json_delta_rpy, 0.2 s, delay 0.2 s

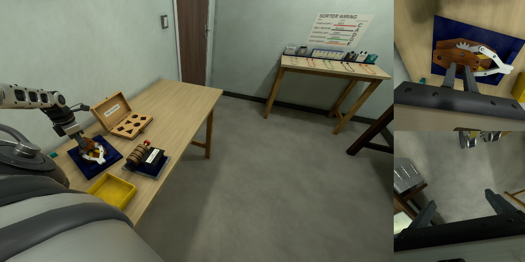R 302 -296 466, 0 0 -100, 0 100 0, 110. L 203 713 67, 0 0 -100, -9 -100 0, 18. Base. Head 34 42. Camera 109 47 541, 62 42 -66, 57 -82 0

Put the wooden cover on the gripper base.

{"left": {"position": {"x": 0.6, "y": -0.9, "z": -5.3}, "grip": 0.00}}
